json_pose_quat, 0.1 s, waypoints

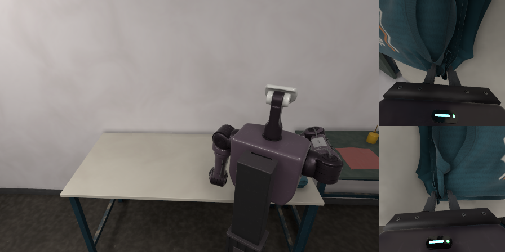R 318 97 54, 28 -1 -96, 60 -78 19, 28. L 508 228 59, 48 -21 -85, -46 77 -45, 28. Base. Camera -865 -209 1123, 71 49 -50, 56 -83 -3
{"right": {"position": [0.318, 0.097, 0.054], "rotation": [0.054, 0.933, 0.331, 0.134], "gripper": 0.028}, "left": {"position": [0.508, 0.228, 0.059], "rotation": [0.204, -0.291, 0.918, -0.178], "gripper": 0.028}, "base": [0.000, 0.000, 0.000]}

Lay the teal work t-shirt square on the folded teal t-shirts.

{"right": {"position": [0.322, 0.090, 0.051], "rotation": [0.052, 0.935, 0.324, 0.136]}, "left": {"position": [0.512, 0.220, 0.054], "rotation": [0.202, -0.290, 0.919, -0.175]}, "base": [0.000, -0.001, 0.000]}
